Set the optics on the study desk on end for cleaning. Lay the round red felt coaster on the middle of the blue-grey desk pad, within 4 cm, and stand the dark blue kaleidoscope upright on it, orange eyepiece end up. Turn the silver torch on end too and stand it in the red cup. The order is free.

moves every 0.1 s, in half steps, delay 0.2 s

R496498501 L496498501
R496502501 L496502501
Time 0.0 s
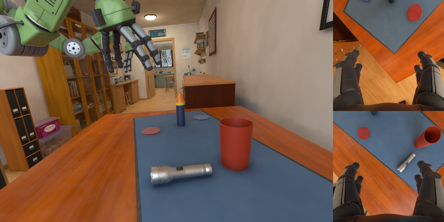C514 R477496369520594527580501440126t518426647i518574647m482574647r482426647e401473376 L458497502516599498436508424126t518574647i518426647m482426647r482574647e381468482

R496510501e502512500 L496510501e500510500
R498520500e502524500 L496522499e502524500
R498532500e502536500 L496534501e502536500
R498542500e502546500 L498542500e500542500
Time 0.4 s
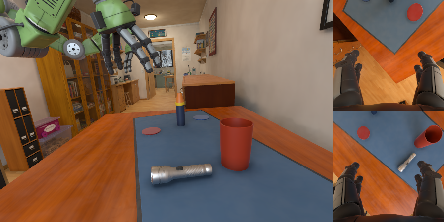C514 R477499369519594527580501440126t518426647i518574647m482574647r482426647e401476376 L458499502515599498436508424126t518574647i518426647m482426647r482574647e381470482

R496552501e500554500 L496552501e498546500
R496550501e500552500 L496550501e498546500
R496546501e502548500 L496546501e500544500
R498542498e502544500 L496542501e500542500
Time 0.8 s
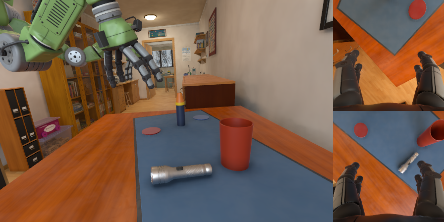C514 R477510369519594528580501440126t518426647i518574647m482574647r482426647e401486377 L458510502515599498436508424126t518574647i518426647m482426647r482574647e381480482

R498538498e502540500 L496538499e502540500
R496538501e502540500 L498536498e502540500
R496540501e502544500 L498540500e502542500
R498544500e502546500 L496544501e500544500
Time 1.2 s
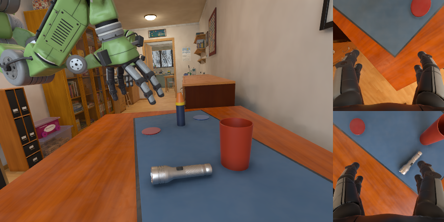C514 R477519369519594528580501440126t518426647i518574647m482574647r482426647e401495376 L458519502515599498436508424126t518574647i518426647m482426647r482574647e381489482

R498542500e502546500 L496542501e500542500
R496540501e502542500 L496540501e502540500
R496540501e502542500 L496540501e502540500
R496540501e502542500 L496538501e502540500
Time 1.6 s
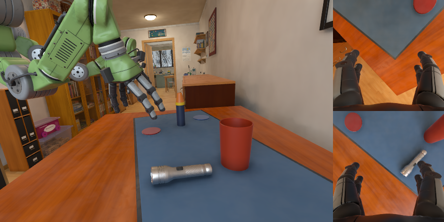C514 R477528369519594527580501440126t518426647i518574647m482574647r482426647e401505376 L458529502515599498436508424126t518574647i518426647m482426647r482574647e381499482

R498538500e502542500 L498538500e502540500
R498538500e502542500 L498538500e502542500
R498534500e502538500 L496536499e502540502
R496526501e502530500 L496526499e504534501
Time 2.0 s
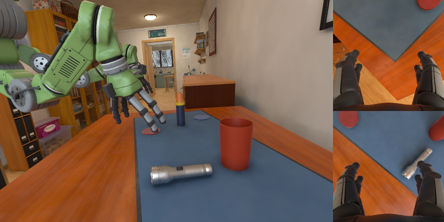C514 R477539369519594527580501440126t518426647i518574647m482574647r482426647e401514376 L458539502515599498436508424126t518574647i518426647m482426647r482574647e381508482

R496514499 L498514500e502520502
hold
L496498501
hold
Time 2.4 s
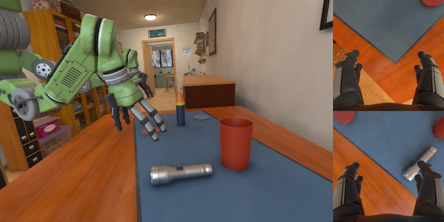C514 R477541369519594527580501440126t518426647i518574647m482574647r482426647e401518376 L458541502516599498436508424126t518574647i518426647m482426647r482574647e382513482

hold
hold
R499500510498494498500t500505500i500495500m500495500r500505500
R499502520493488497500t500510500i500490500m500490500r500510500
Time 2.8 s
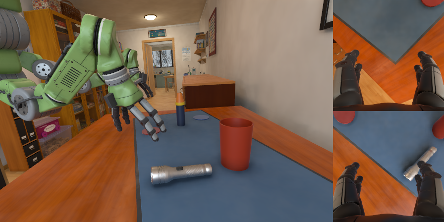C514 R477541369519594527580501440126t518426647i518574647m482574647r482426647e401518376 L458541502515599498436508424126t518574647i518426647m482426647r482574647e382513483

R501504532489482496500t500512500i500489500m500489500r500511500e496498515
R502504542487476496500t500510500i500489500m500489500r500511500e492490517 Le500498500
R501504550485472494500t500507500i500489500m500489500r500511500e495492519
R502506554483468492500t500505500i500489500m500489500r500511500e495500521
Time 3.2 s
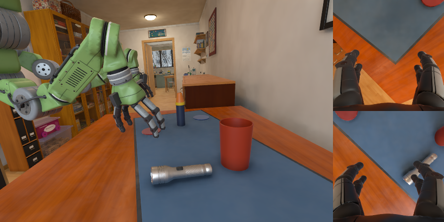C514 R478542375518596523587495451107t518439647i518562647m482562647r482438647e400517379 L458541502516599498436508424126t518574647i518426647m482426647r482574647e382512482

R504506556483468492500t500505500i500489500m500489500r500511500e499502520
R504506556483468494500t500506500i500489500m500489500r500511500e501502518
R502506556483468494500t500507500i500489500m500489500r500511500e501502518
R502506556483466492500t500508500i500490500m500490500r500510500e501504518
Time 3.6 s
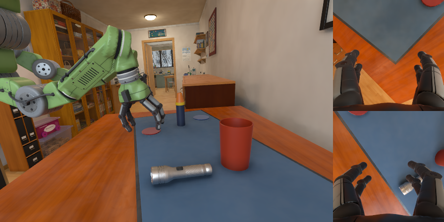C514 R480544388518597514596485478085t518447647i518547647m482547647r482453647e399517383 L458541502515599498436508424126t518574647i518426647m482426647r482574647e382512482

R502506556483466492500t500509500i500496500m500496500r500504500e501504518
R500506555483468492500t500509500i500496500m500496500r500504500e501502518
R498506555483468494500t500504500i500499500m500499500r500501500e501502518
R496506555483468494500t500504499i500487498m500487498r500513498e500502516
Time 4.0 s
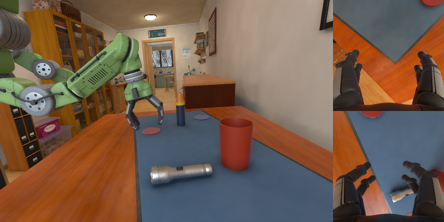C514 R481546398520598506598480501069t518456647i518541647m482541647r482459647e399518387 L458541502515599498436508424126t518574647i518426647m482426647r482574647e382513482

R494506553483468492500t500501500i500499500m500499500r500501500e496502517
R490506552483468492500t500505499i500494499m500494499r500506499e494504515
R488506552483466494500t500502500i500505500m500505500r500495500e492504513
R484508553483466494500e492502513
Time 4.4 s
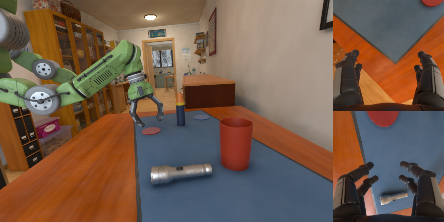C514 R480548410523597498594478527060t518460647i518535647m482535647r482465647e398518391 L458542502515599498436508424126t518574647i518426647m482426647r482574647e382513482

R479508552483468494500e486502512
R477506550483468492500e483504511
R475506548485468492500e483504509
R471508549483466494500e485504508
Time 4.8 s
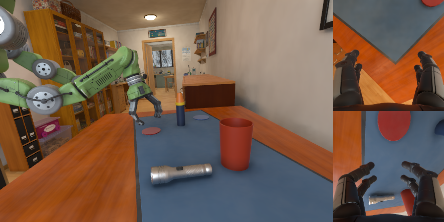C514 R477549422530595491581480555061t518461646i518538646m482538646r482462646e395519394 L458542502515599498436508424126t518574647i518426647m482426647r482574647e382512482

R471506549483466494500e487502508
R471506549483468494500
R471508549483468494500
R471508549483468494500
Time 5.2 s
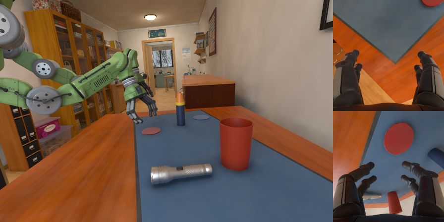C514 R472551431536593487566485573061t518461646i518538646m482538646r482462646e392519395 L458541502515599498436508424126t518574647i518426647m482426647r482574647e381512482

R471508547483468492500
R470506545485468494500
R474506540485472496500
R479504535487476496500
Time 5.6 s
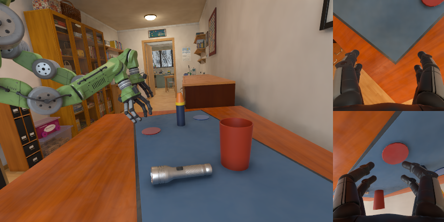C514 R466553443544589484544494590061t518461646i518538646m482538646r482462646e389520397 L458542502515599498436508424126t518574647i518426647m482426647r482574647e381512482

R484504529491480495500
R487504520493486497500
R491502509496492499500
R496498503
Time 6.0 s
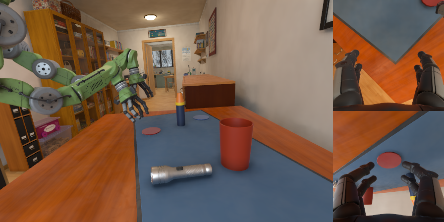C514 R463554448548586484532500595061t518461646i518538646m482538646r482462646e388520398 L458542502515599498436508424126t518574647i518426647m482426647r482574647e381512482

hold
hold
hold
hold
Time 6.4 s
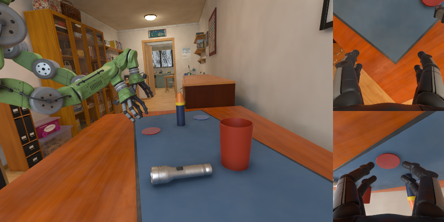C514 R463554449548586484531500595061t518461646i518538646m482538646r482462646e388520399 L458542502515599498436508424126t518574647i518426647m482426647r482574647e381512482

R496498499
hold
hold
hold
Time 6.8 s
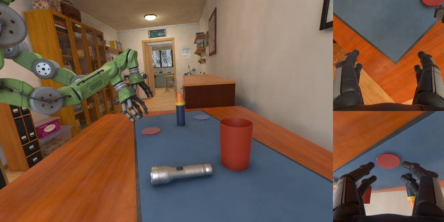C514 R463554448548586484531500595061t518461646i518538646m482538646r482462646e388520398 L458542502515599498436508424126t518574647i518426647m482426647r482574647e381512482

R506518499
R512538498
R516548496
R514548496
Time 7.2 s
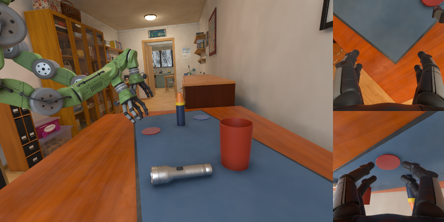C514 R465559448548586484531500595061t518461646i518538646m482538646r482462646e389522399 L458541502516599498436508424126t518574647i518426647m482426647r482574647e381512482

R511540494502500500500
R511530492
R520514485
R531502475
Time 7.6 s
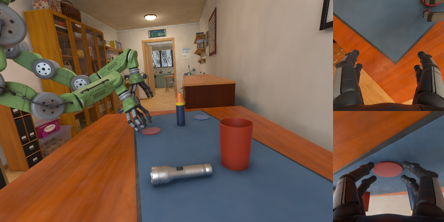C514 R467567447548587484532500595061t518461646i518538646m482538646r482462646e389525398 L458542502515599498436508424126t518574647i518426647m482426647r482574647e381512482

R545500465500500500500
R557500459
R566498454
R570498451i500500501
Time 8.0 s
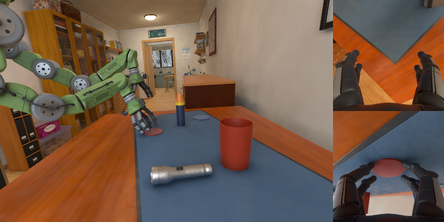C514 R477568440547587484532500595062t518461646i518539646m482538646r482462646e392526398 L458541502516599498436508424126t518574647i518426647m482426647r482574647e381512482

R570500451
R570500451
R569500449
R569500449
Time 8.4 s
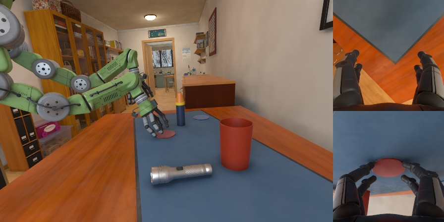C514 R492568430547587485532500595062t518461646i518539647m482538646r482462646e399526398 L458541502516599498436508424126t518574647i518426647m482426647r482574647e381512482

R570500451e543486502 Le500500502
R568500454
R558500457
R547500465
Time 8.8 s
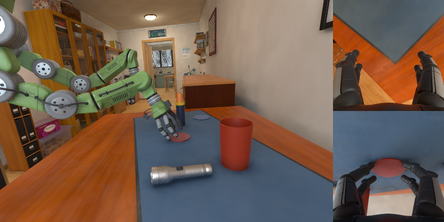C514 R507568419547587485532499595062t518461646i518539647m482538646r482462646e408523398 L458542502516599498436508424126t518574647i518426647m482426647r482574647e381512482

R536500472i500499500
R527500480
R515500490
hold
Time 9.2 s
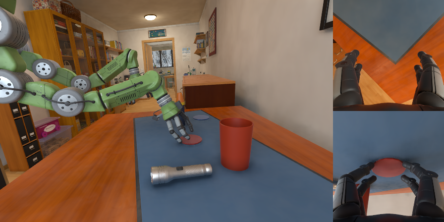C514 R517568412547587485532499595062t518461646i518539646m482538646r482462646e414522397 L458542502516599498436508424126t518574647i518426647m482426647r482574647e381512482

Ri500499501
hold
R496496501t500498500i500502501m500503501r500497501
R490484501t500492500i500509500m500509500r500491500
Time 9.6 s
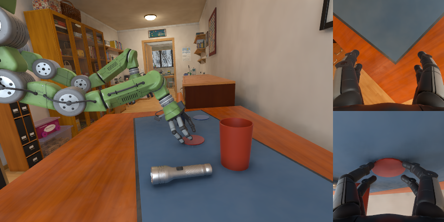C514 R517567412547587485531499595062t518461647i518539647m482538646r482462646e414522397 L458541502516599498436508424126t518574647i518426647m482426647r482574647e382512482

R483466507i500510500m500508500r500492500
R470442517498494498500i500507499m500506500r500494500
R455430527498488498500
R444430545498478498500
